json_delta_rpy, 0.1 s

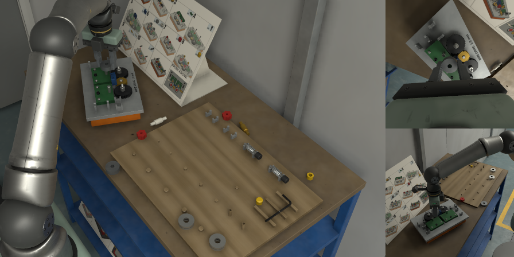R 482 440 118, 0 -1 -100, 58 -82 0, 36. Base. Camera -39 -680 1040, 43 56 -71, 80 -61 0

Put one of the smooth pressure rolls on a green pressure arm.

{"arm": {"position": {"x": 1.2, "y": 5.5, "z": -5.3}, "grip": 0.25}}
